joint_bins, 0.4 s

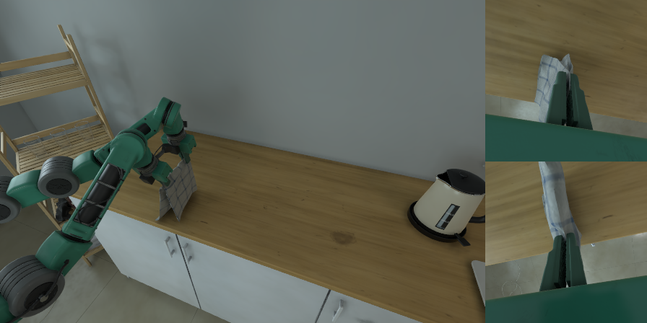R joints -34 53 17 52 139 126 128, 592 176 1045, 27 25 -93, 68 -73 0, 4. L joints 0 58 26 32 119 139 -13, 687 265 1043, 13 13 -98, 68 -73 -1, 4. Torso joints 234. Base. Camera 580 -512 1655, 31 71 -63, 91 -42 -3

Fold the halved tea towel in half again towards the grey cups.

145 141 126 120 139 124 115 0 115 209 55 96 153 80 175 0 128 128 128 128
